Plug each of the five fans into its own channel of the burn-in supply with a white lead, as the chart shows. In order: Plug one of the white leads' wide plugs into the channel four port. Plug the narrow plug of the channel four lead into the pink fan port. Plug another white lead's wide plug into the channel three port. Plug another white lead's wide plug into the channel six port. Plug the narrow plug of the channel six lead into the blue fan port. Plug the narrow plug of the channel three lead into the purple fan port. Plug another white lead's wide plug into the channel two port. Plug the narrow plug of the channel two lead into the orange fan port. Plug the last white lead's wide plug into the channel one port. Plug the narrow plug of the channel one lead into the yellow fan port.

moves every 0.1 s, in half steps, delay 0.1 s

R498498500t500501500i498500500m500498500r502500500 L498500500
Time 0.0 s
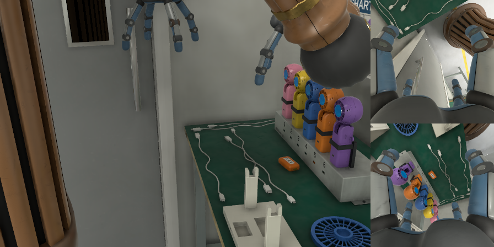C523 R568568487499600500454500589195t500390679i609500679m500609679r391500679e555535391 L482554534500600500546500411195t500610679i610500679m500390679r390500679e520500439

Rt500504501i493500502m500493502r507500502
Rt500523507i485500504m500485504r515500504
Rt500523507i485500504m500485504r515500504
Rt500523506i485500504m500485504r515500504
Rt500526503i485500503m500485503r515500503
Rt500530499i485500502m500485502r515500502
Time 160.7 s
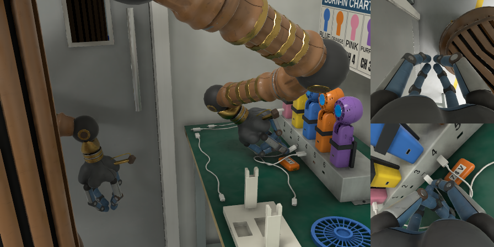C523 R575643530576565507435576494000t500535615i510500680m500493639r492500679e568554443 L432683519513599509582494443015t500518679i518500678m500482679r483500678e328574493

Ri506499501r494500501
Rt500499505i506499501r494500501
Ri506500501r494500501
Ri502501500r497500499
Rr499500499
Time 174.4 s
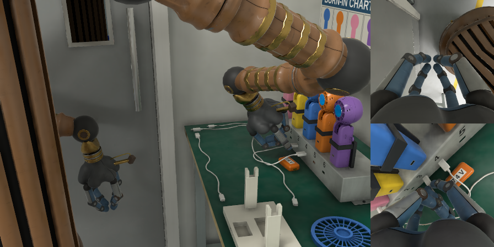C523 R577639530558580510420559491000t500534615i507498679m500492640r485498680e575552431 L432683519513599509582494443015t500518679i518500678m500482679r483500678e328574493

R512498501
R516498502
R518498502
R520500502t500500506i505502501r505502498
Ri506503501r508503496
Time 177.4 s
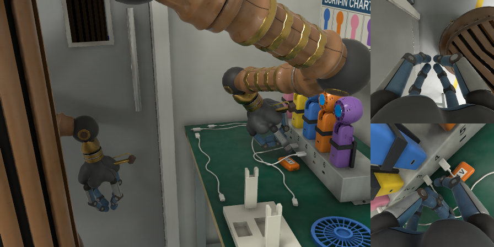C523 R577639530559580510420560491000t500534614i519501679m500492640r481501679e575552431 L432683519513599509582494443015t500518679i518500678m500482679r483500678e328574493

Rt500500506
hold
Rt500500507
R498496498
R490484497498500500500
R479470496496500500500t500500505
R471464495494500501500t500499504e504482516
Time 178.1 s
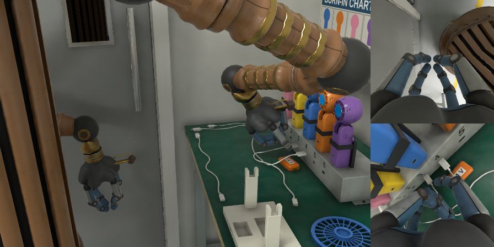C523 R576637530559580509420560491000t500534615i520500679m500492640r481501679e575551432 L432683519513599509582494443015t500518679i518500678m500482679r483500678e328574493

R461466494e502486516
R445466494498498500500t500500505e498492514
R431466497498490500500t500500506
R425476510500472500500
R424490522500456500500t500500507
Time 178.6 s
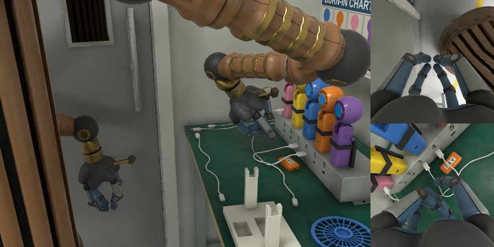C523 R561628529558581511421559484000t500534614i520500679m500491639r481500679e575548435 L432683519513599509582494443015t500518679i518500678m500482679r483500678e328574493

R429496530500448500500
R435498531500444502500
R437500531500444502500t500500505
R435500531500444502500t500499504
R435498531500444502500
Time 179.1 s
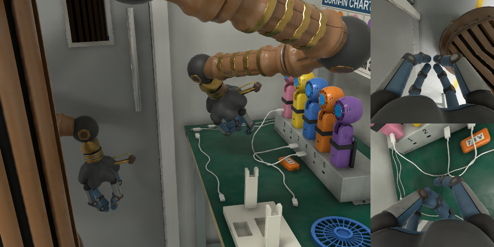C523 R542628539545581537439559447000t500534615i520500679m500492640r481500679e577542438 L432683519513599509582494443015t500518679i518500678m500482679r483500678e328574493

R435498531500444502500t500500505
R437500533502444502500t500500506
R437502535502444502500t500500507
R440512539500442502500t500500507
R444524542500444502500
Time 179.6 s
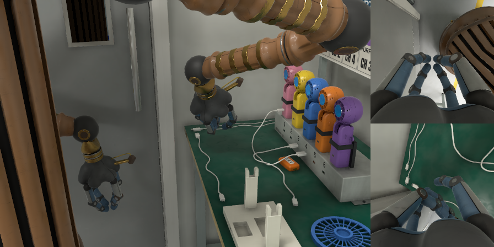C523 R523628550520581555474558423000t500534614i520500679m500491639r481500679e578534443 L432683519513599509582494443015t500518679i518500678m500482679r483500678e328574493

R451534545502448502500
R460538542502454502500t500499505
R470534537500462502500t500499504
R479528528500472502500
R492514515500484502500t500500505
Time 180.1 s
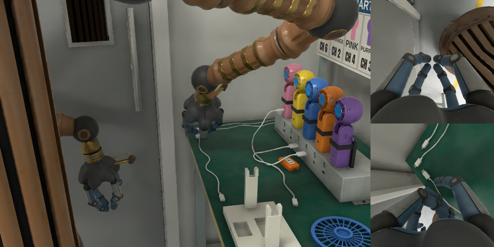C523 R510638562496581558508558419000t500534614i520500679m500491639r481500679e574528453 L432683519513599509582494443015t500518679i518500678m500482679r483500678e328574493

Rt500500506
Rt500500507
Rt500500507
Ri494500499r506500499
hold
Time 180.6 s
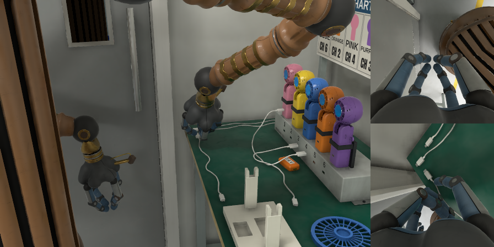C523 R510639563493581558511558419000t500534615i520500679m500491639r481500679e573527455 L432683519513599509582494443015t500518679i518500678m500482679r483500678e328574493

Rt500500505i494500500r506500500
Rt500499504i495500499r504500500
Ri497500500
Rt500500505i499500501
Rt500500506i500500501
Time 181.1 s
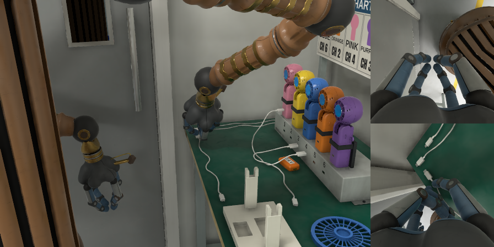C523 R510639563493581558511558419000t500534614i512500678m500491639r488501679e573527455 L432683519513599509582494443015t500518679i518500678m500482679r483500678e328574493

hold
Rt500500507
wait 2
R496510502t500500505
R493522509500502500500t500499504
R493522509
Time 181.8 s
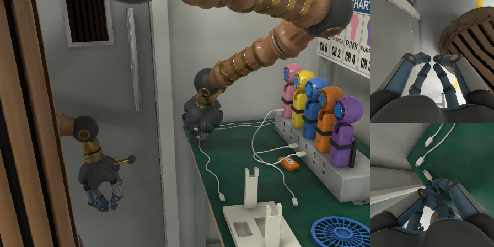C523 R509641564493581558511558419000t500534615i513500679m500492640r488501679e572528456 L432683519513599509582494443015t500518679i518500678m500482679r483500678e328574493

R497518508502502500500t500500505
R497514508t500500506
R497510508
R499504510t500500507
R499502510r499500501
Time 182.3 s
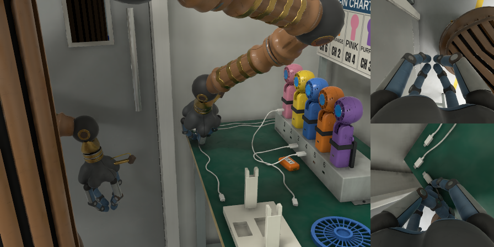C523 R508646567493581558510559420000t500534614i512499679m500491639r489500678e569532458 L432683519513599509582494443015t500518679i518500678m500482679r483500678e328574493

R499504506i501502501r497500502
R498508500t500499505i502502502r495500503
R500508498t500499504i504503502r493501504
Ri505505503r492502504
Rt500500505i507507504r490504505
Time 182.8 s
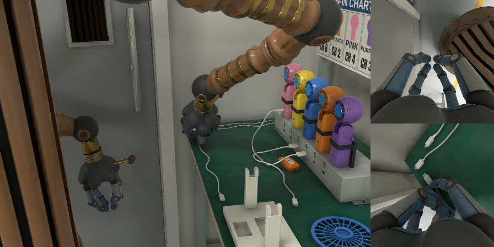C523 R508646568493581559510559420000t500534614i510498678m500491639r490499678e568533459 L432683519513599509582494443015t500518679i518500678m500482679r483500678e328574493

hold
Rt500500506i489501493r511501493
Rt500500507i487501492r513501492
hold
Ri488502493r512502493
Rt500500505
Rt500499504
hold
Rt500500505i489502493
Rt500500506
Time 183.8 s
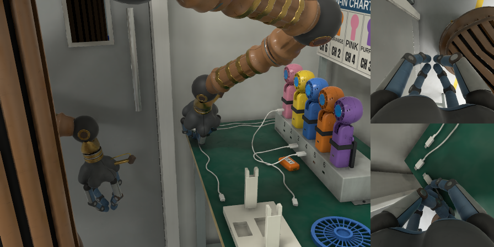C523 R508646568493581559510559420000t500534614i510498678m500491639r490498678e568533459 L432683519513599509582494443015t500518679i518500678m500482679r483500678e328574494

hold
Rt500500507
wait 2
R503490494500504500500t500500505i489502494r511503494
R509474487500508500500t500499504
R524464475500516500500r511501493
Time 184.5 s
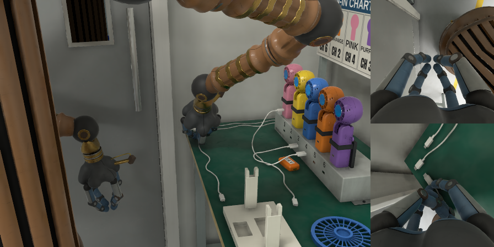C523 R509645567494581559508559420000t500534615i510500678m500492640r490500678e569533458 L432683519513599509582494443015t500518679i518500678m500482679r483500678e328574493

R538462458500526500500
R550462444500536500500
R556462438500542500500
R557468430500546500500
R554476422500546500500
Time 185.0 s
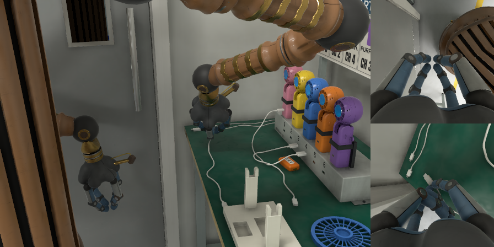C523 R522634554512581558483559421000t500534614i510501678m500491639r491501677e576533446 L432682519513599509582494443015t500518679i518500678m500482679r483500678e328574493

R549486416500546498500
R547494413498544498500
R545498411498544498500
R545498411500546498500
R543498409500546498500
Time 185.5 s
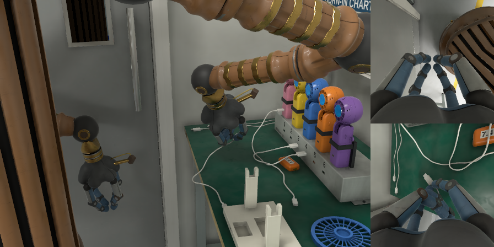C523 R536632531534581547452558435000t500534614i510501678m500491640r491501677e581540429 L432683519513599509582494443015t500518679i518500678m500482679r483500678e328574493

R545496411500544498500
R545498411498544498500
R547498413498544498500
R549500414498544498500
R553504416498544500500
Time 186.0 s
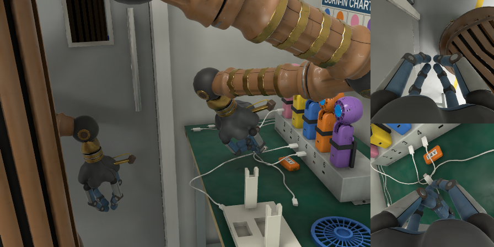C523 R549631509549581532432559457000t500534614i510501678m500491639r491501677e582547413 L432683519513599509582494443015t500518679i518500678m500482679r483500678e328574494

R562510423498540498500
R567514433498536498500
R571520446498530500500
R568524461500522500500
R556520474500516498500
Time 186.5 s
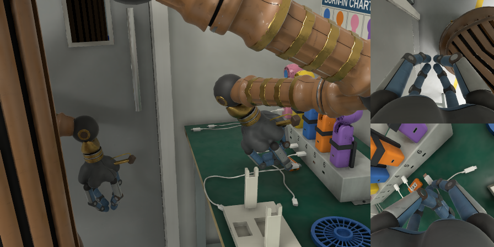C523 R568635488557581511420558484000t500534614i510501678m500491640r491501677e582551397 L432683519513599509582494443015t500518679i518500678m500482679r483500678e328574494

R540514482500510498500
R521506490500506500500
hold
hold
hold
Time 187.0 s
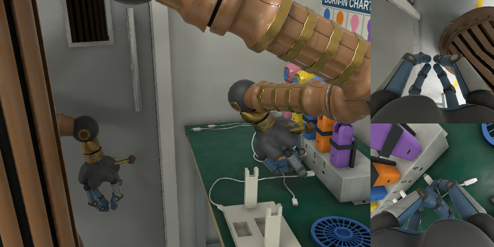C523 R576637484558581507419558490000t500533614i510501678m499491640r491501677e582551392 L432683519513599509582494443015t500518679i518500678m500482679r483500678e328574494

hold
hold
R498500500
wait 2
R498498500
hold
R500498498
R508496497
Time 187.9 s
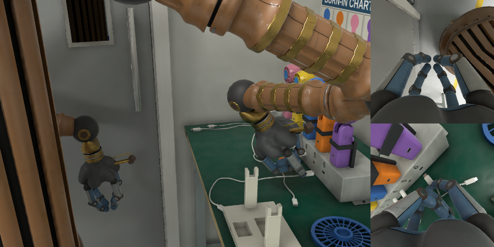C523 R576638485558581507419558490000t500533614i510501678m499491639r491501677e582551392 L432683519513599509582494443015t500518679i518500678m500482679r483500678e328574494

R514494497
R516496498
R512498499
hold
R500498498
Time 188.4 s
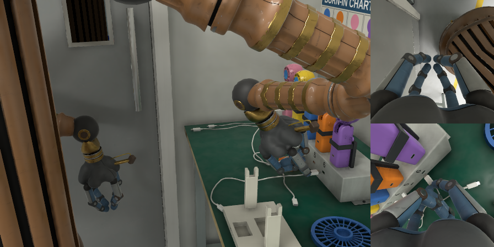C523 R579637485558581507419558490000t500534614i510501678m499491639r491501677e583550391 L432683519513599509582494443015t500518679i518500678m500482679r483500678e328574494

hold
hold
R502500498
R506500499
R506500499
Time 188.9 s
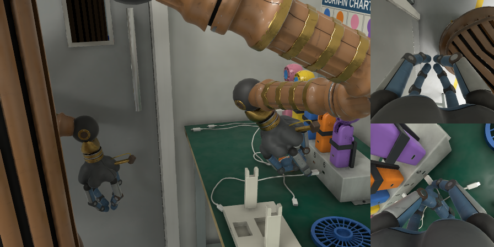C523 R579637485558581507419558490000t500533614i510501678m499491640r491501677e583549391 L432683519513599509582494443015t500518679i518500678m500482679r483500678e328574494

R504500500
R502500500
R500502500
R500504502
hold
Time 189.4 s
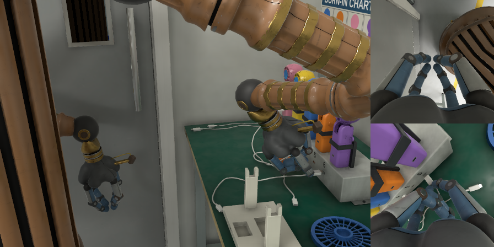C523 R581637485558581507419558490000t500534614i510501678m499491639r491501677e583549391 L432683519513599509582494443015t500518679i518500678m500482679r483500678e328574494

R502500500
R504498498
R504496498
R506496497
R506496497
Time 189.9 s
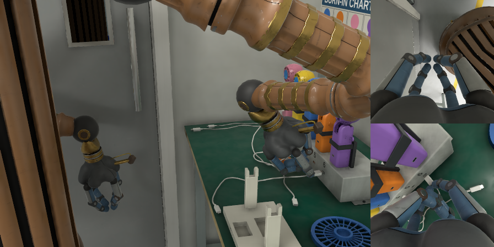C523 R581638485558581507419558490000t500534614i510501678m499491640r491501677e583549391 L432683519513599509582494443015t500518679i518500678m500482679r483500678e328574494

R506496499
R506498499
hold
hold
hold
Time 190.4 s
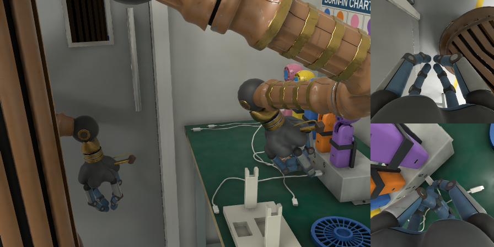C523 R582637485558581507419558490000t500534614i510503678m499491639r491503677e583549390 L432683519513599509582494443015t500518679i518500678m500482679r483500678e328574494

hold
hold
hold
hold
R504496500
R506496499
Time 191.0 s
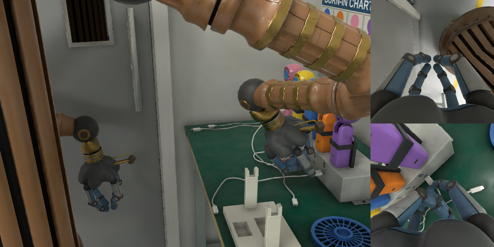C523 R582637485558581507419558490000t500534614i510503678m499491640r491503677e583549390 L432683519513599509582494443015t500518679i518500678m500482679r483500678e328574494

R508496499
R510496499
R512498501t500501508
R512500501500502498500
R514498501t500500505r510496494
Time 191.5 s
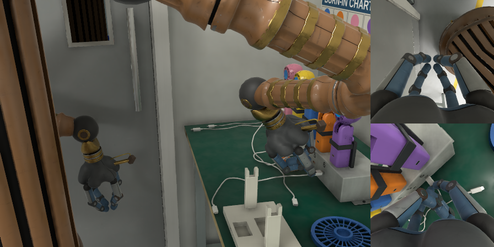C523 R583637485557582507419558490000t500534615i510505678m499492640r491505677e584548390 L432683519513599509582494443015t500518679i518500678m500482679r483500678e328574494

Rt500499504i489495494
R512500499i489494494
Rt500500505i489493494r510494494
hold
hold
R506500497
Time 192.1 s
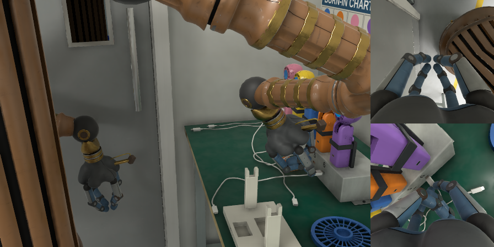C523 R583637485557582506419558490000t500534614i510506678m499491639r491506677e584548391 L432683519513599509582494443015t500518679i518500678m500482679r483500678e329575494

R502502498
R498504498
R496502498
R496500498
hold
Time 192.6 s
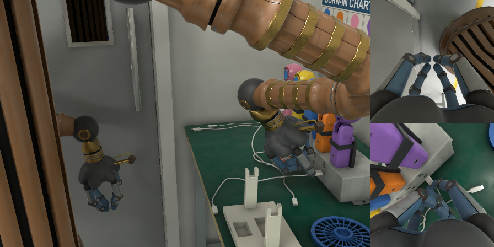C523 R582637485558581506419558490000t500534614i510501678m499491639r491501677e583549391 L433683519513599509582494443015t500518679i518500678m500482679r483500678e329574494

hold
Rt500500506i506500501r494500501
hold
Rt500500508
Ri506500501r494500501
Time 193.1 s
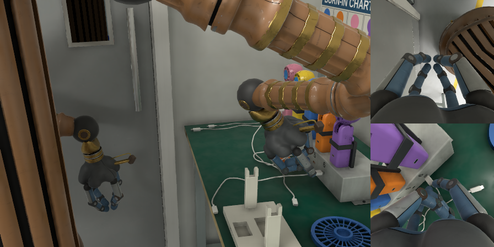C523 R582637485558581506419558490000t500534614i514501679m499491639r487501677e583549391 L432683519513599509582494443015t500518679i518500678m500482679r483500678e328574494

Ri506500500r494500500
Rt500499505
Rt500499504i502500500r497499501
hold
Rt500500505
Rt500500506
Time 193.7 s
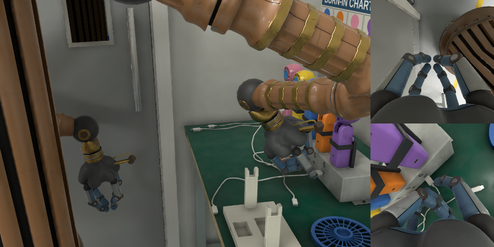C523 R582637485558581507419558490000t500534614i520501679m499491639r480500679e583549391 L432683519513599509582494443015t500518679i518500678m500482679r483500678e328574494

Rt500500507
Ri500499500
R500500498
R496508496502496496500t500500507
R494514497501494494500t500500505
R494510499t500499504
hold
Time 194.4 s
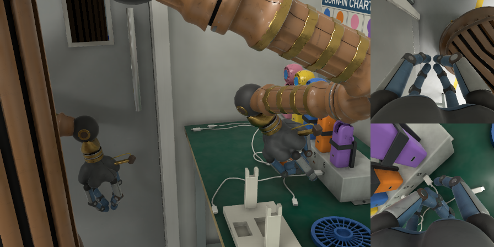C523 R581639485560580508421561488000t500534614i520500679m499492640r480500679e583549391 L432683519513599509582494443015t500518679i518500678m500482679r483500678e328574494

Rt500500505
Rt500500506
Ri494500499r506500499
Rt500500507
Ri494500499r506500499
Ri494500499r506500499
